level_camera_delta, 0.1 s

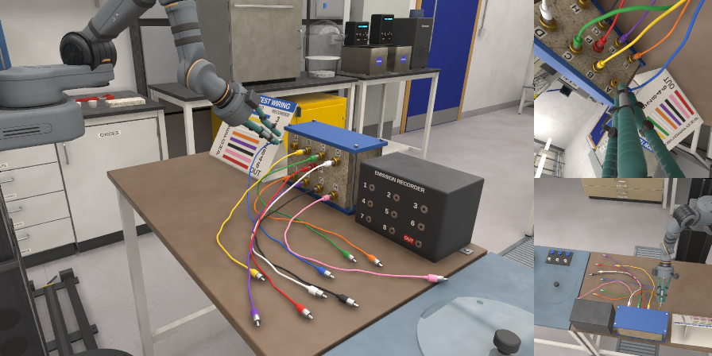R 19 301 1065, 62 64 44, -53 77 -37, 16. Base. Camera 473, 0 37 93, 100 0 0

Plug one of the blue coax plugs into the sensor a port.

R515515500499503499484 B500500500
